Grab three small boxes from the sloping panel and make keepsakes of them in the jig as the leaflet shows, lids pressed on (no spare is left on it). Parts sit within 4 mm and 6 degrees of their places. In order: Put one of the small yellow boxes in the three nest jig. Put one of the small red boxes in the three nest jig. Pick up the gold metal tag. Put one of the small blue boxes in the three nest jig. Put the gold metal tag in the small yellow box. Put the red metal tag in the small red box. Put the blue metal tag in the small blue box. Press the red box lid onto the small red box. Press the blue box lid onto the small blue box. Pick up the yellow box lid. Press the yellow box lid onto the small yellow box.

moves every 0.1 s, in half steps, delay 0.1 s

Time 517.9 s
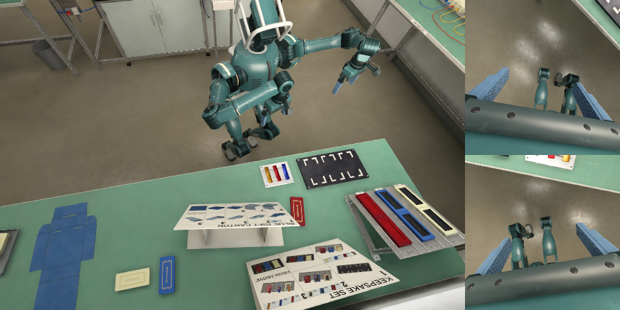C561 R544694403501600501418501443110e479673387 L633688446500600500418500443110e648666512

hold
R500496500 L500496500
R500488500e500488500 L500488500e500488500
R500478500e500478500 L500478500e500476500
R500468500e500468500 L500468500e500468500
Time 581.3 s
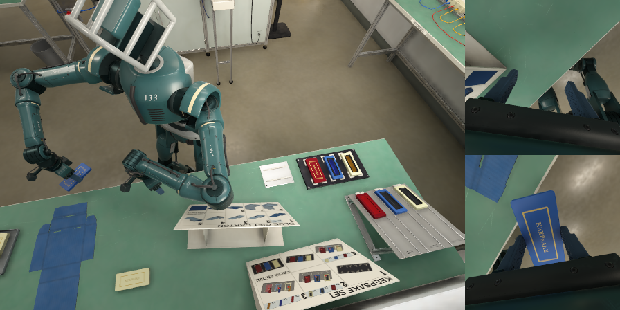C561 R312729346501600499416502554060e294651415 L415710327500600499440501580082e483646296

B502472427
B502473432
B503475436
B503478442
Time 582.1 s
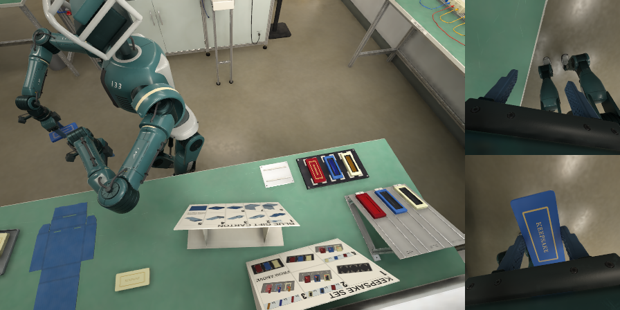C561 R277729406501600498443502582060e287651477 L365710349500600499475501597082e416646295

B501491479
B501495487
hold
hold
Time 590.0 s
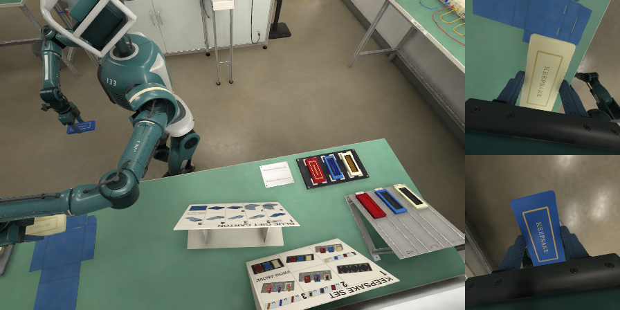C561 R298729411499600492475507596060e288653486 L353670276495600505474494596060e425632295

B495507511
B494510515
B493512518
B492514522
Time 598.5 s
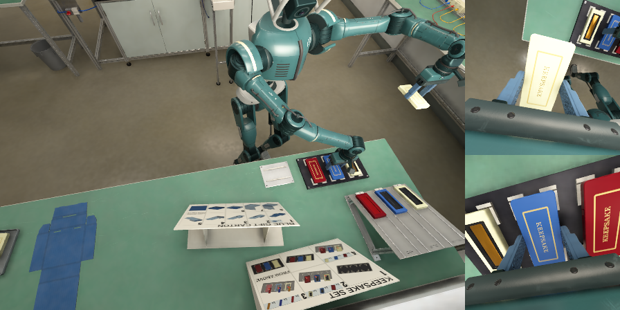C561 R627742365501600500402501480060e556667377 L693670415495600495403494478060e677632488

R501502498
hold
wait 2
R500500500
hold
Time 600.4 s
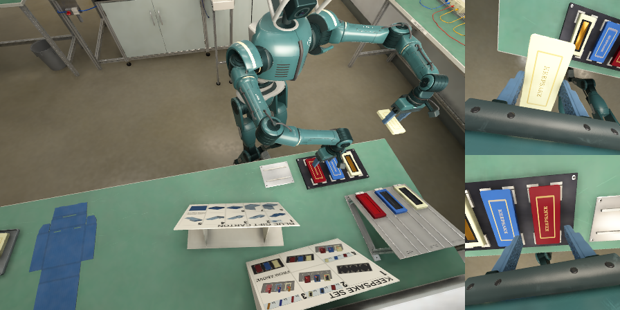C561 R602725362502600500407501462072e528656358 L677694397495600496403494478060e676640474

R402466494502478501500 L453570449
R417470494502482501500 L453570449
R441478496501488503500 L453572449
R468488499501494503500 L453574447
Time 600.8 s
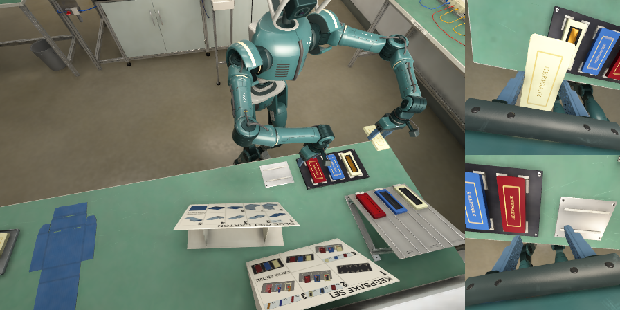C561 R582717361502600500414502449072e508651354 L666710386495600496403494479060e672647462

R489496500 L454574445498502499500e465532441
L454574450
L460574456
L475566472
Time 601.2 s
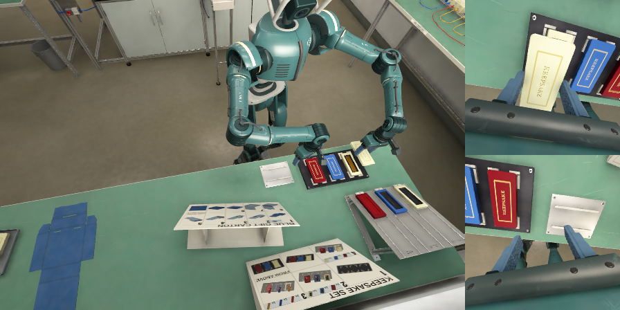C561 R577716361501600501416501446072e504650354 L655727374495600496402494479060e664655449

L489554486
L495530496
hold
hold
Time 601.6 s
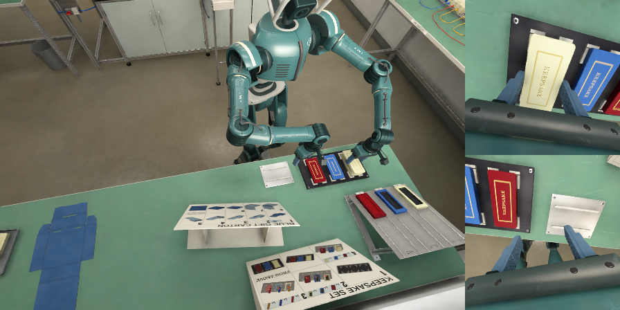C561 R578716361501600501416501447072e504650354 L652738370495600495402494479060e659662444

L502500501
L500502500
L499510502
L497518501
L496514498
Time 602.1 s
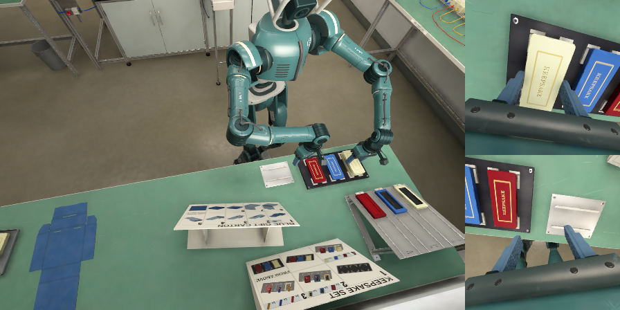C561 R578716361501600501415501447072e504650354 L652739370495600495402494479060e659662444

L496506494501500498500
L497506497505500493500
L498512499508500491500
L498516499506500492500
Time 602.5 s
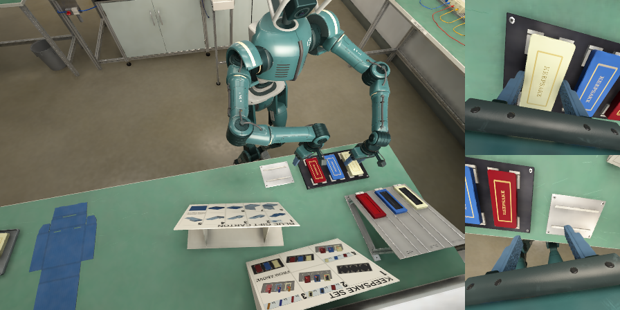C561 R578716361501600501416501447072e504650354 L651742370497600497402497479060e657663442

L499518502
L499514502
hold
hold
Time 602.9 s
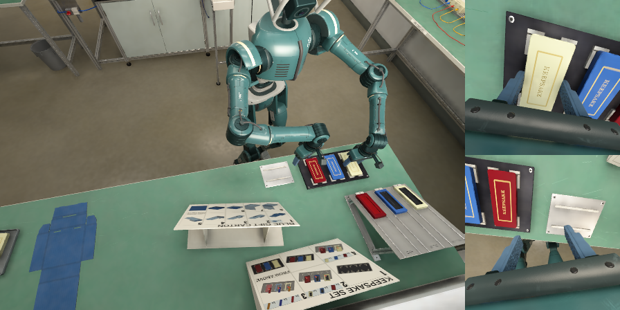C561 R577716361501600501416501447072e504650354 L651743370501600500402501479060e655664440

L501502498500500500500
hold
hold
hold
L500500500
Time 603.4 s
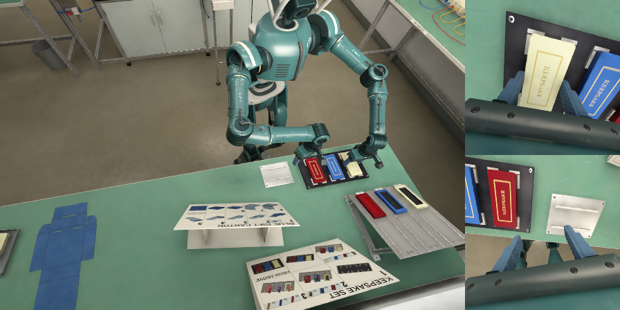C561 R577716361501600501416501447072e504650354 L651743370501600500402501479060e655664440

hold
hold
hold
L498506499500500500514
L497506501500500500512
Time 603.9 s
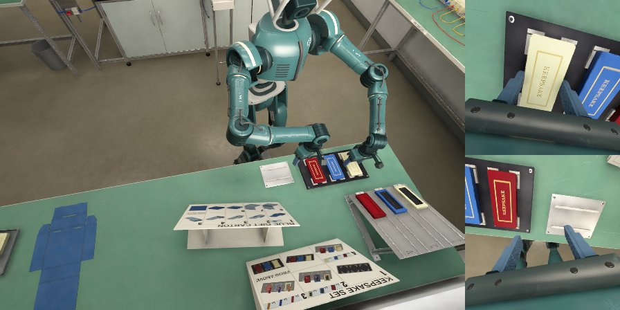C561 R578716361501600501415501447072e504650354 L651743370501600500402501479060e655664440

L497482503500498500500
L498448510500496500500
L495432531500490500500
L492434558500482500500
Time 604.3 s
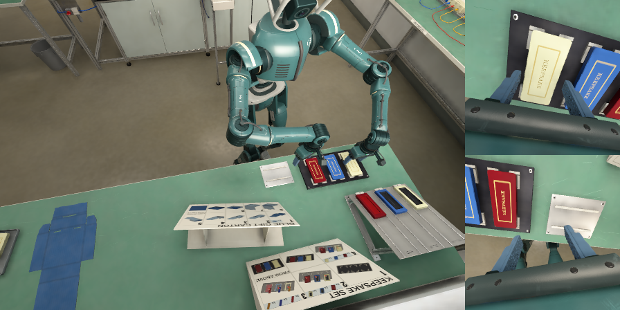C561 R578716361501600501415501447072e504650354 L650736371501600500403501477072e657661442

L491442577499476502500e556458568
L488450587501474503500
L488454593502472501500
L489454591502472501500
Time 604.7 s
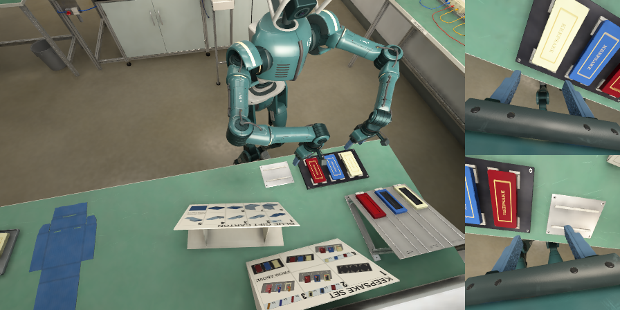C561 R578716361501600501416501447072e504650354 L648724389501600499409501460072e669653456

L492462573502478501500
L497474553502484501500
L498486530
hold
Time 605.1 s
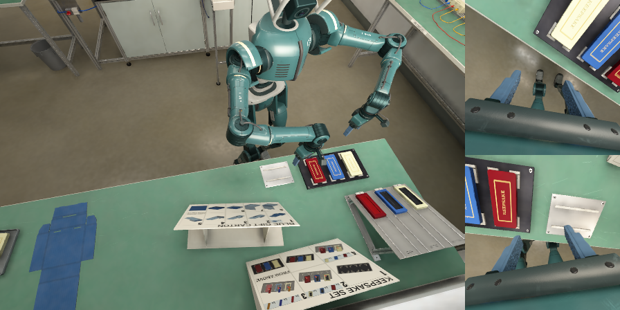C561 R578716361501600501415501447072e504650354 L647716403501600500416501446072e675649470

hold
L500500500500498500500
L500500500
hold
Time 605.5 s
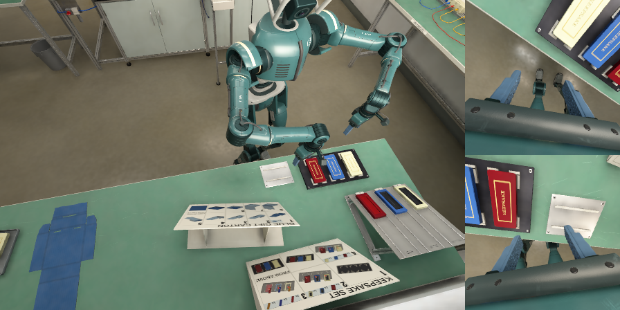C561 R578716361501600501415501447072e504650354 L646716403501600500416501445072e675648471

hold
hold
hold
hold
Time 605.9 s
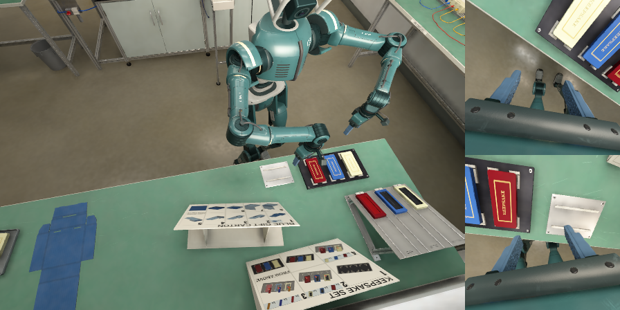C561 R578716361501600501415501447072e504650354 L646716403501600500416501445072e675648471

hold
hold
hold
hold
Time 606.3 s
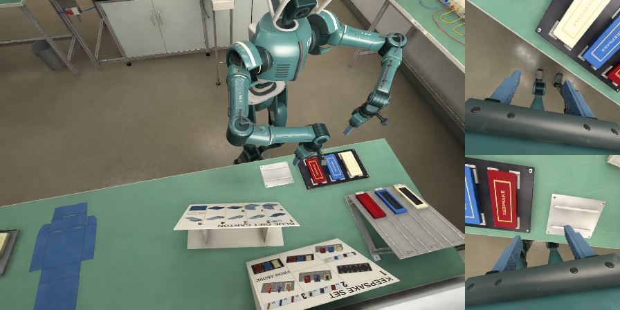C561 R578716361501600501416501447072e504650354 L646716403501600500416501445072e675648471

done
